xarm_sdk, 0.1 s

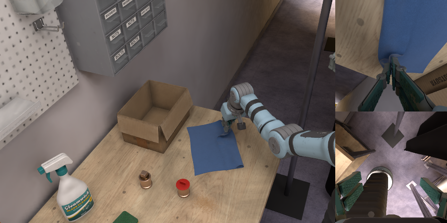R 553 -212 1126, 0 0 -100, 0 -100 0, 120. L 593 265 968, 38 4 -93, 5 100 6, 2. Camera -279 694 1855, 75 -17 -64, -30 -95 -10
right.set_servo_cartesian([552.5, -211.9, 1126.3, -180.0, 0.1, 0.0])
right.set_gripper_position(850)
left.set_servo_cartesian([593.5, 264.6, 968.0, 176.2, 21.9, 175.9])
left.set_gripper_position(13)

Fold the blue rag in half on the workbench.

right.set_servo_cartesian([552.8, -212.0, 1126.2, -180.0, 0.1, -0.1])
left.set_servo_cartesian([571.6, 247.3, 979.5, 179.2, 15.9, 181.9])
left.set_gripper_position(0)
